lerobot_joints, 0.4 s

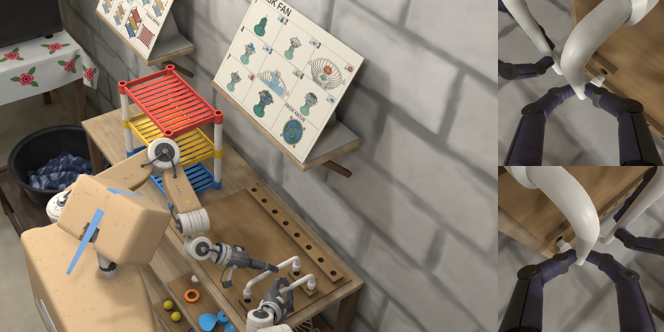R joints 90 35 -115 120 -1 -51 61, 501 -73 99, 76 48 -45, -2 71 71, 7, tips 0 -12 145, 0 12 146. L joints 102 13 -122 114 -20 -58 98, 498 4 105, 78 -43 -46, -2 71 -71, 7, tips 0 11 145, 0 -13 146. Torso joints 407. Base. Camera -205 -853 1528, 42 60 -68, 84 -54 4
{"right_j1.pos": 90.1, "right_j2.pos": 35.5, "right_j3.pos": -115.4, "right_j4.pos": 119.5, "right_j5.pos": -0.8, "right_j6.pos": -50.6, "right_j7.pos": 60.9, "right_grip.pos": 5, "right_thumb_x.pos": 0.0, "right_thumb_y.pos": -11.6, "right_thumb_z.pos": 144.9, "right_index_x.pos": 0.0, "right_index_y.pos": 11.8, "right_index_z.pos": 145.9, "left_j1.pos": 102.3, "left_j2.pos": 12.8, "left_j3.pos": -121.9, "left_j4.pos": 113.7, "left_j5.pos": -20.4, "left_j6.pos": -58.5, "left_j7.pos": 98.0, "left_grip.pos": 5, "left_thumb_x.pos": 0.0, "left_thumb_y.pos": 10.7, "left_thumb_z.pos": 145.1, "left_index_x.pos": 0.0, "left_index_y.pos": -12.8, "left_index_z.pos": 146.1, "t1.pos": 407.3, "forward.pos": 0.0, "left.pos": 0.0, "turn_left.pos": 0.0}

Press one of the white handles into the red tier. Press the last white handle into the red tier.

{"right_j1.pos": 100.7, "right_j2.pos": 32.9, "right_j3.pos": -107.5, "right_j4.pos": 123.1, "right_j5.pos": -26.4, "right_j6.pos": -49.6, "right_j7.pos": 84.8, "right_grip.pos": 0, "right_thumb_x.pos": 0.0, "right_thumb_y.pos": 16.7, "right_thumb_z.pos": 127.7, "right_index_x.pos": 0.0, "right_index_y.pos": -30.6, "right_index_z.pos": 115.5, "left_j1.pos": 112.6, "left_j2.pos": 25.6, "left_j3.pos": -117.8, "left_j4.pos": 124.6, "left_j5.pos": -29.9, "left_j6.pos": -51.5, "left_j7.pos": 102.8, "left_grip.pos": 0, "left_thumb_x.pos": 0.0, "left_thumb_y.pos": -18.3, "left_thumb_z.pos": 127.1, "left_index_x.pos": 0.0, "left_index_y.pos": 30.0, "left_index_z.pos": 115.6, "t1.pos": 408.0, "forward.pos": 0.0, "left.pos": 0.0, "turn_left.pos": 0.0}
